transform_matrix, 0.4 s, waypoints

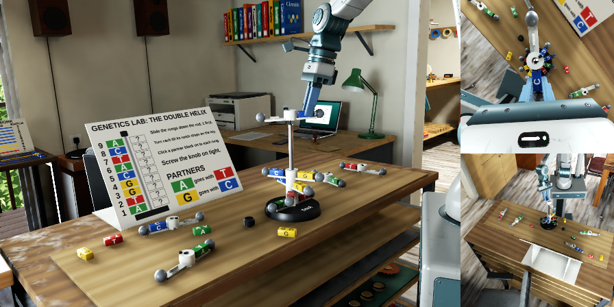R 439 -180 272, 23 13 -96, 50 -87 0, 17. Camera 182 803 401, 43 -88 -22, -90 -43 -6
matrix: 0.834 0.500 0.231 0.439 0.483 -0.866 0.131 -0.180 0.265 0.002 -0.964 0.272; gripper: 0.017

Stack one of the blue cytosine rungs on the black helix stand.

matrix: 0.834 0.501 0.232 0.440 0.483 -0.866 0.131 -0.181 0.266 0.003 -0.964 0.202; gripper: 0.000
